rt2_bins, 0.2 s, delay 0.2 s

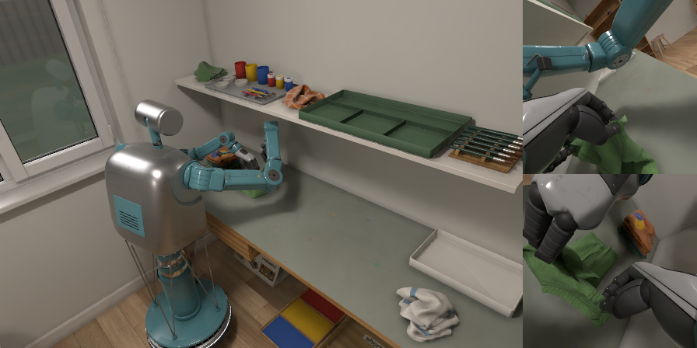R 561 -264 948, 5 -36 -93, 27 90 -34, 0, tips 16 41 124, 22 56 126, 5 55 126. L 432 -225 947, -6 -25 -97, -5 97 -24, 0, tips 17 -44 122, 22 -58 125, 5 -56 124. Base. Camera -759 -1160 1875, 69 50 -52, 55 -83 -9

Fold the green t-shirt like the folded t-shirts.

0 128 128 128 128 128 128 255 128 128 128 128 128 128 128 128 128 128 128 128 128 128 127 255 128 128 128 128 128 128 128 128 128 128 128 128
